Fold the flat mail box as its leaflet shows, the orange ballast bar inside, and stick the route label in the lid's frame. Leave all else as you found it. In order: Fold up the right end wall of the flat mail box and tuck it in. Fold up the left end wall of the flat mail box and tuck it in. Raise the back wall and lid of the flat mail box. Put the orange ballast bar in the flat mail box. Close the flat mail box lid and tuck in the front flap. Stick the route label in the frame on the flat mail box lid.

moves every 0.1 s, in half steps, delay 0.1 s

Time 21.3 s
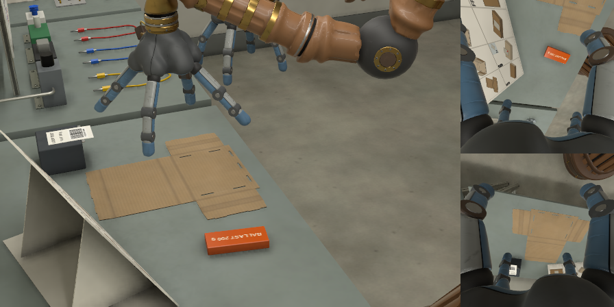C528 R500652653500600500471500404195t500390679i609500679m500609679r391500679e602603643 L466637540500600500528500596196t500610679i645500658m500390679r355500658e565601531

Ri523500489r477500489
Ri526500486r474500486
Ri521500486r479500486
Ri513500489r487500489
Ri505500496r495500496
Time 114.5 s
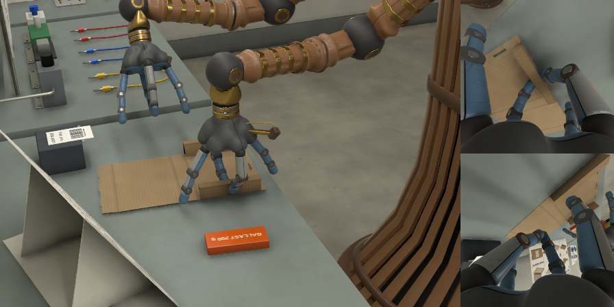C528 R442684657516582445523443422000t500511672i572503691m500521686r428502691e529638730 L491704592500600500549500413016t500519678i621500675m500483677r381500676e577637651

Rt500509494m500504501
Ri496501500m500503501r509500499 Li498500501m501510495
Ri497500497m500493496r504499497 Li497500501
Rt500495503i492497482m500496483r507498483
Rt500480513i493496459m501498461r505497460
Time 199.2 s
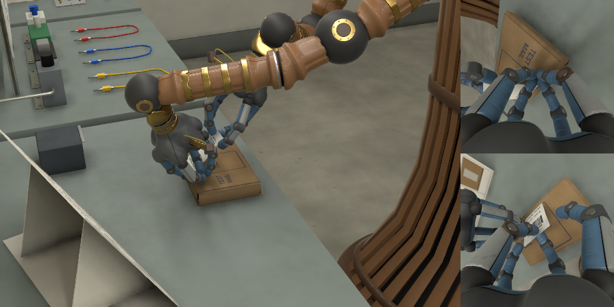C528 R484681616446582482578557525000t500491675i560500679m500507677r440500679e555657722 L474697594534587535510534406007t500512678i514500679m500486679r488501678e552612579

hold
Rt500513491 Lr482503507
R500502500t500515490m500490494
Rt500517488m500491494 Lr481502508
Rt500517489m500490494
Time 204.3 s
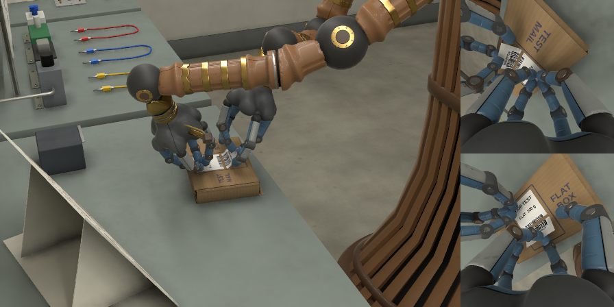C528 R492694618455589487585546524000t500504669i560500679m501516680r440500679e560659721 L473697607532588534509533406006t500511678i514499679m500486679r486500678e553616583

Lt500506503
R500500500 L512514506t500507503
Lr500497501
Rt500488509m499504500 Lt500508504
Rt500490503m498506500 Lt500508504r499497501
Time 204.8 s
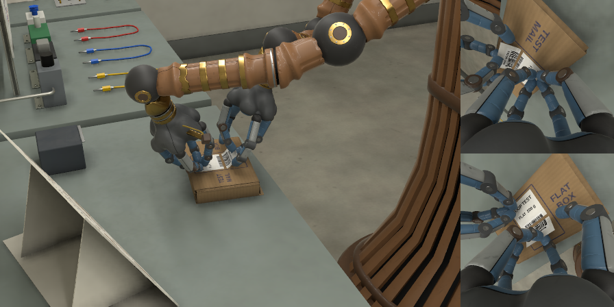C528 R492694618455588487585547524000t500504669i560500679m501516680r440500679e561659721 L472697606533588535510533406006t500511677i514499679m500486679r488499679e552614584

Rt500490503 Lr498497501
Rt500490503m497505500 Lt500509505
Rt500490502m497500498 Lt500510505
Rt500490502m497495497 Lr497498501
Rt500490502m498492498 Lt500511506
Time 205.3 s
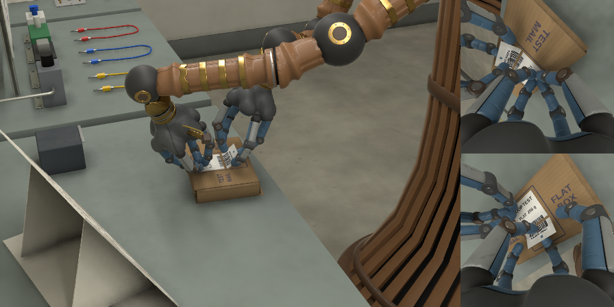C528 R492694618455588487585547523017t500486675i560500679m500522679r440500679e561659721 L472697607533588535510533406006t500511677i514499679m500486679r488499679e552614584

Rt500490501m498494499 Lt500512506
Rt500491501m498494499 Lr497499501
Rt500494501m499495500 Lt500513506r497500501
Rt500496502m499498501 Lt500514506
Rt500497502m499502501 Lr497501501
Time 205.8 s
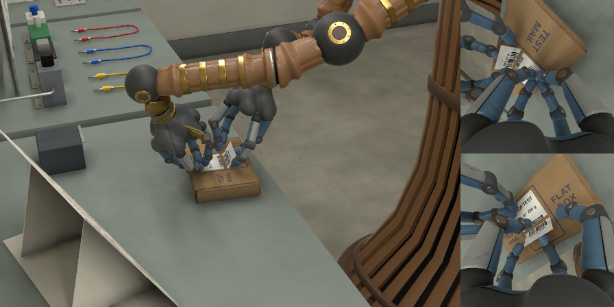C528 R492694618455588487585547524021t500472678i560500679m500513678r440500679e561659721 L472697607533588535509533406006t500511677i514499679m500486679r487498679e552614584

Rt500497502m499507502 Lt500515507
Rm499506500 Lr497501502
R508500502m500506500 Lt500515507r497502502
R514500505m500505500
R520498505m501502500 Lt500516508
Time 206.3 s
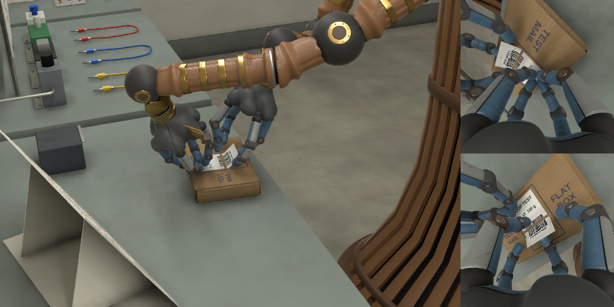C528 R493695618455588487585547523032t500469680i560500679m499521680r440500679e561659721 L472697607533588535509533406007t500512677i514500679m500486679r487498679e552614584

R524498505m502497499 Lr497502502
R528498505m504492497 Lt500517508r496503502
R530496507m505491497 Lt500518508
R530494507m506491496
R530494507m506494496 Lt500519508r496504502
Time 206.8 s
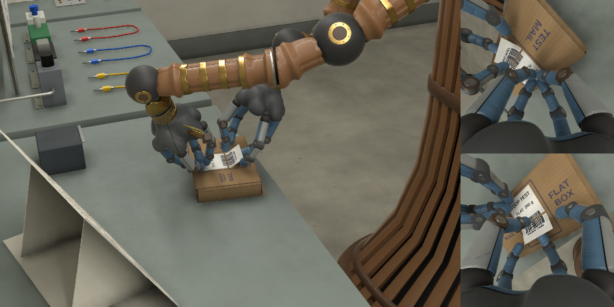C528 R498695619454588487585548523026t500469680i560500679m501514679r440500679e566661722 L473697607534587535510534406007t500512678i514500679m500486679r487499678e552615584

R516496505m503500499
R508498502m500507501
Rm495508503
Rm491510504 Lr495503502
Rm491511505
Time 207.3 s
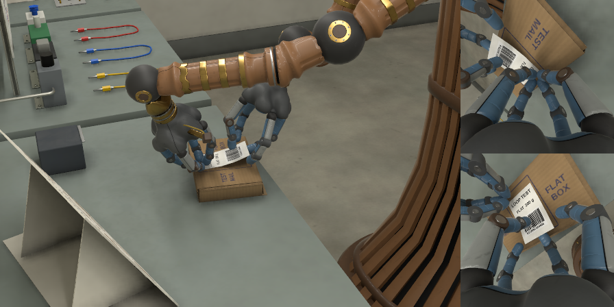C528 R501694620455588487585547523028t500469680i560500679m501516678r440500679e569662722 L473697607534587535510534406007t500512678i514500679m500486679r487500679e552614585

Rm493509504
Rm497503502
Rm501496499
Rt500502499m505493498
Rm505494498
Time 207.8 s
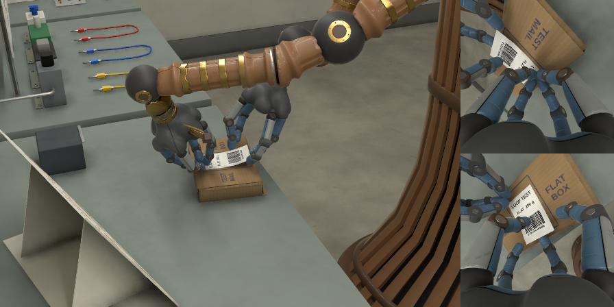C528 R501694620455588487585547524034t500469680i560500679m496522681r440500679e569662722 L473697607534587535510534406007t500512678i514500679m500486679r487500678e552614585

Rt500501499m503496498
hold
hold
Lr495504503
L504512498
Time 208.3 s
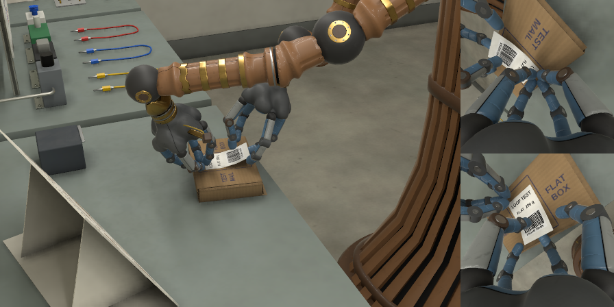C528 R501694620455588487585547523027t500470679i560500679m500517679r440500679e569662722 L473697607534587535510534406007t500512678i514500679m500486679r487500678e552614585

L504504498
R500498500500502500500 L504494496r494503503
R502492502500506502500 L506488496
R502488502500508504500 L508486494500502502500t500512505r499499500
R502488500500508504500 L512490488500514502500t500507502r503498498
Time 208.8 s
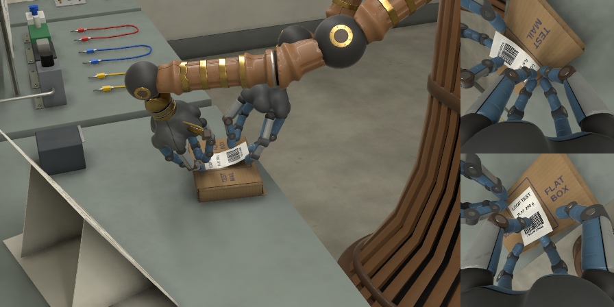C528 R500693620454588488585548521027t500470679i560500679m500517679r440500679e568662722 L473694607534587535509534406018t500523683i514500679m500486679r482503681e553615583

R502488502500508504500 L515494483500526502500t500501500r504497498
R502490502500508506500 L515498481498530502500t500497499
R500488502498506508500 L517500477498524502500t500489496r502499499
R496478502497508514500 L523500471498514502500t500488495
R494470500497508520500 L527504469498504502500
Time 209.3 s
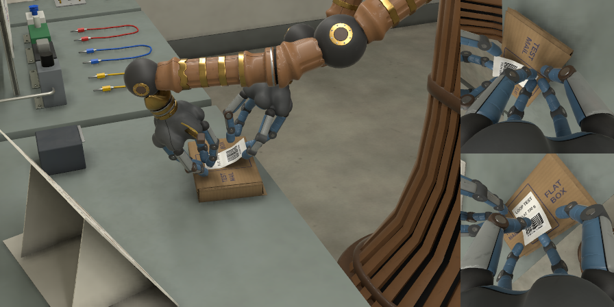C528 R500691620449586490584552515027t500470679i560500679m500517679r440500679e569662721 L476694602538588527490533406018t500523683i514500679m500486679r485500679e553615582

R494470498497504524500 L519512479498500502500t500496498
R492474500497502524500 L510516490
R492476502497500520500 L504514500
R492480502497500516500 L502512504
R496490500498500510500 L504514504
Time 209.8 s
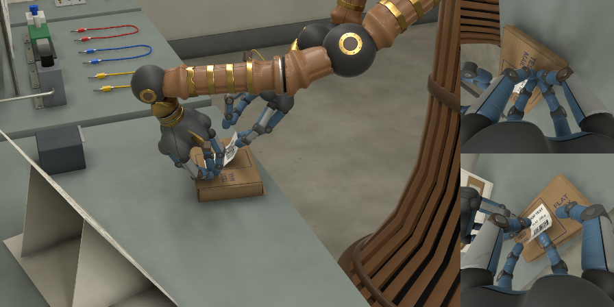C528 R497682620432573490572569510027t500470679i560500679m500517679r440500679e572664721 L480697597538589525488531406007t500512678i514500679m500486679r487500678e557618578

L504514504t500503502
L504514504
Lt500505503r498502502
Lt500507504r497503502
L506512506r497504503
Lt500508505r496504503
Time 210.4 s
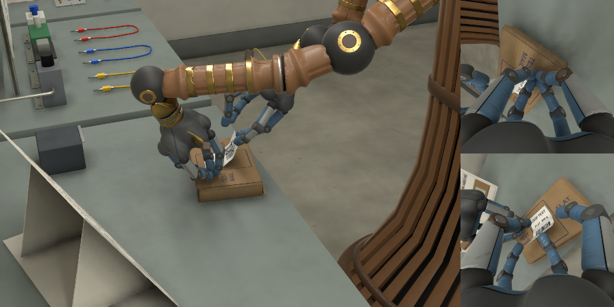C528 R496681620430571490570571510027t500470679i560500679m500517679r440500679e573664722 L479697596538589525488531406005t500510677i514499679m501485679r488498678e556617579

Lt500509505r496504503
Lt500509505r495504503
Lt500510505r495505503
R500502502 Lt500511505r494505503
R500508502500502500500
R500514502 Lt500512506r493505503
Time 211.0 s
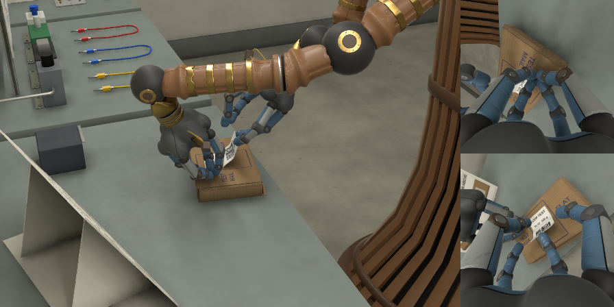C528 R496682620430571490570571509027t500470679i560500679m500517679r440500679e574664722 L479697597538589525488531406006t500511677i514499679m501485679r488499678e556618579

R500518500
R502518500 Lt500513506
R504520502 Lr492505503
R504520502 Lt500514506
R502518502
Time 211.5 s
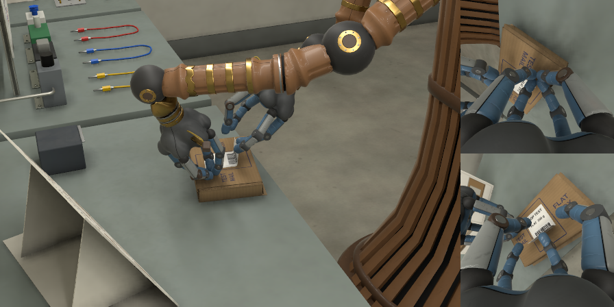C528 R496687620430571490570571509027t500470679i560500679m500517679r440500679e576665722 L479697597538589525488531406006t500511677i514500679m500486679r488500678e556618579

R500516502500500498500 Lt500514507r492505504
R500514500502500494500 Lt500515507
R500514500502500488500 Lr491505504
R498512500501500484500 Lt500515507
R500506500500500488500 Lt500516507
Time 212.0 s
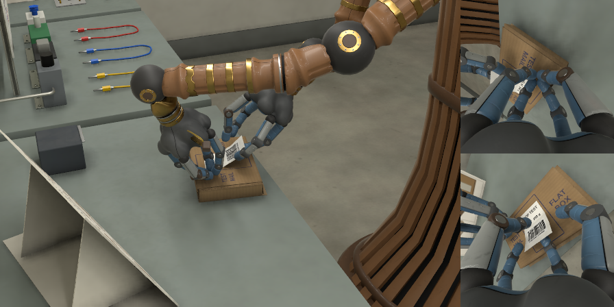C528 R496692620435575491574566510027t500470679i560500679m500517679r440500679e575665722 L479697597538589525487531406007t500512677i514500679m500486679r487500678e556618579

R500502502 Lt500516508
Lr491504505
Lt500517508
Rt500505500m500494499 Lr491504505
Rt500509500m500492497
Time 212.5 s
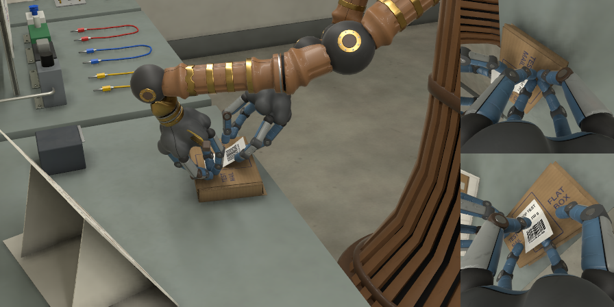C528 R496692620437577492577563510027t500471679i560500679m500517679r440500679e573664721 L479697597538589525487531406007t500512678i514500679m500486679r487501679e556618579

Rt500509500m500491496 Lt500517507r490503504
Rt500509500m500490495
Rt500509500m500491496
Rt500509499 Lr490503505
Rt500511497 Lr490502505
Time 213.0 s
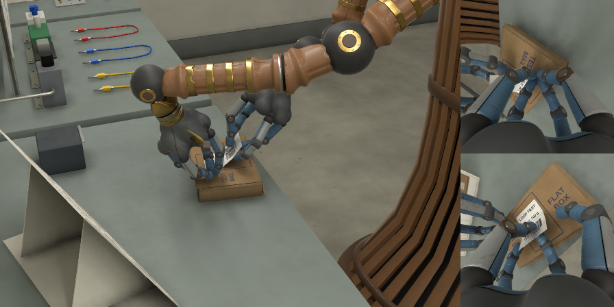C528 R496692620437577492577563510000t500485679i560500679m500503673r440500679e573664721 L479697597538589525488531406007t500512678i514500679m500486679r487501678e556618579

Rt500512496m500496498
Rt500513495m500493496 Lr489502505
Rt500514493m501490493
Rt500517490m501488492
Rt500519488
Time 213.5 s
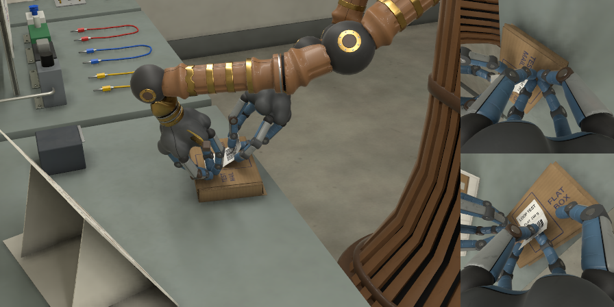C528 R496692620437577492577563510000t500491679i560500679m500505675r440500679e573664721 L479697597538589525488531406007t500512678i514500679m500486679r487501678e556618579

Rt500520485m501488492 Lr489501506
Rt500519486 Lr488501506
R500496500
R498492500
R494490500500500502500
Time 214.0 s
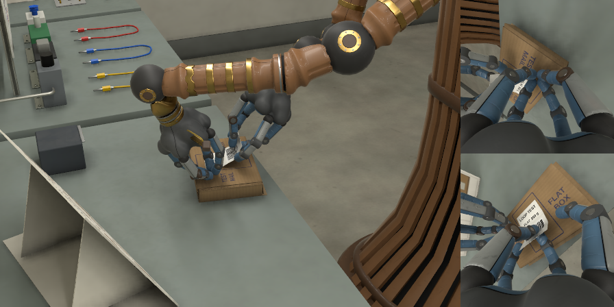C528 R496692620437577492577563510000t500492678i560500679m500506675r440500679e573664721 L479697597538589525488531406007t500513678i514500679m500486679r487501679e556618579

R494490500
R494492498 Lr487500506
R494492498500500502500
R492492500
R492492500500500502500
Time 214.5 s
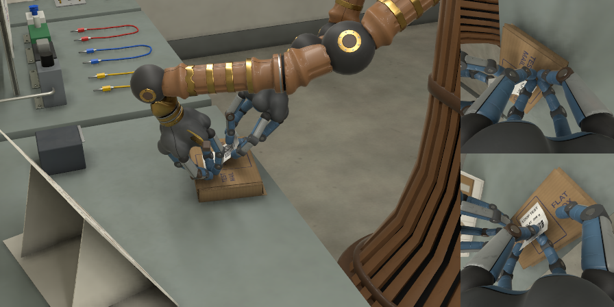C528 R494689620436576492576565510000t500492678i560500679m500506675r440500679e570663721 L479697597538589525488531406007t500513678i514500679m500486679r487501679e556618579

R492492500500500502500 Lr486499506
R494490500500498504500
R494490500498498506500
R494492498498500506500
R496492500500500506500
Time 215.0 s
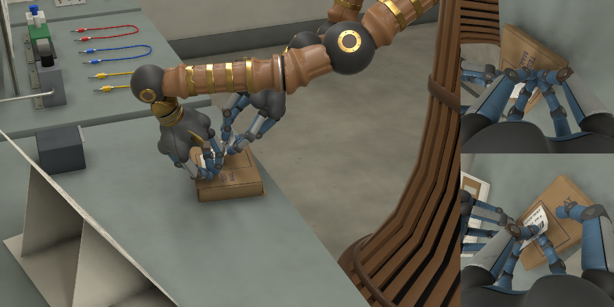C528 R492687619433574490573567510000t500492678i560500679m500506675r440500679e569663721 L479697597538589525488531406007t500513678i514500679m500486679r487501679e556618579

R496492500500500506500 Lr485499506
R496490500500500506500
R496490500500500506500
R496490500498500508500 Lr485499506
R496490500498500510500
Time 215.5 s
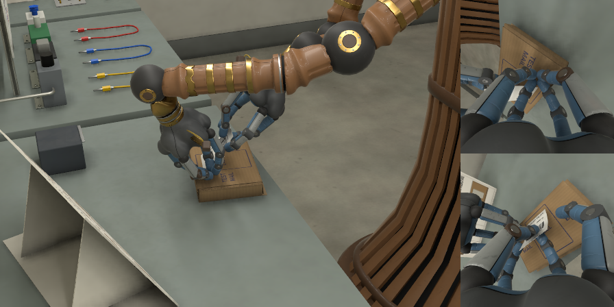C528 R490684619429570490569571510000t500492678i560500679m500506675r440500679e569663722 L479697597538589525488531406007t500512678i514500679m500486679r487500678e556618579

R498494500500500508500
hold
hold
R498494502 Lr485499507
R496490502
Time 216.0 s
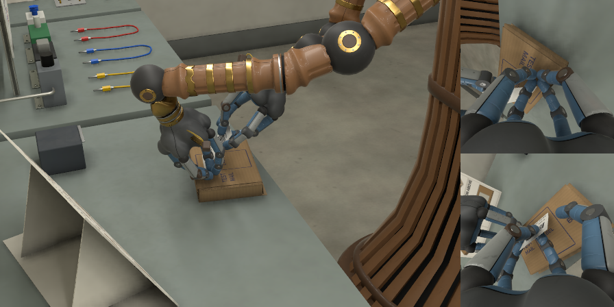C528 R490683619426567490566574509000t500492678i560500679m500506675r440500679e571663722 L479697597538589525488531406007t500512678i514500679m500486679r486500678e556618579

R492494502500498500500 Lr485500507
R488498502500496500500
R492504502
R500510500
R508514500500500496500
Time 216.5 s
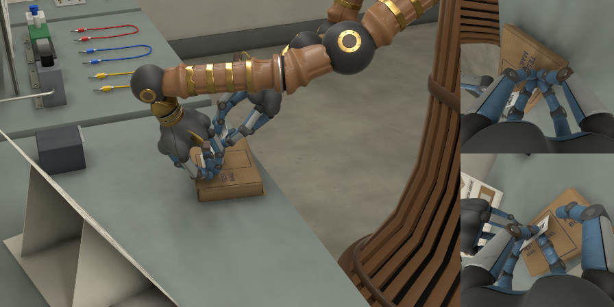C528 R488683619427567489566574510000t500492678i560500679m500506675r440500679e569663723 L479697597538589525488531406007t500513678i514500679m500486679r486500679e556618579

R514514503500500492500
R516514505500500492500
R516516505502500490500
R514520503502500490500 Lr485500507
R510520500500500492500
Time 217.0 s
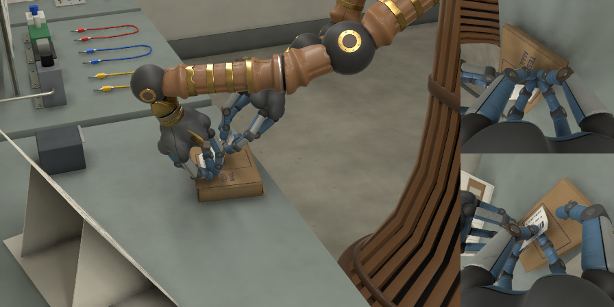C528 R491687620432572489571569511000t500492678i560500679m500506675r440500679e571663722 L479697597538589525488531406007t500513678i514500679m500486679r486500679e556618579

R510522500500500490500
R510520502502500490500
R506518502502500490500
R504518502502500492500
R502516500500500492500
